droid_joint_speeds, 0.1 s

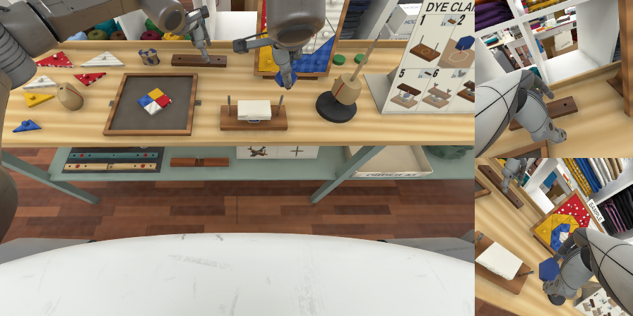R joints 102 51 -86 119 -113 91 -92, 535 -118 1040, -1 -26 -97, 100 -5 1, 28, tips 13 19 134, 15 78 135, 7 48 68, -11 47 60. L joints 72 47 -68 77 -118 49 -117, 769 97 942, 5 -33 -94, -100 -8 -3, 46, tips 12 -8 134, 16 -93 135, 7 -47 80, -11 -43 71. Torso joints 711. Base. Head 0 62. Camera 121 0 1390, 47 0 -88, 0 -100 0

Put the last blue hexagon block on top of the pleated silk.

[-0.20, -0.43, -0.10, -0.21, -0.30, -0.06, 0.21, 0.88, 0.000, 0.000, 0.000, 0.000, 0.000, 0.000, 0.000, 0.000, 0.000, 0.000, 0.000, 0.000, 0.07, -0.33, -0.01, -1.09, 0.60, -0.09, -1.36, 0.56, 0.000, 0.000, 0.000, 0.000, 0.000, 0.000, 0.000, 0.000, 0.000, 0.000, 0.000, 0.000, 0.000, 0.000, 0.000, 0.00, 0.00, 0.00]
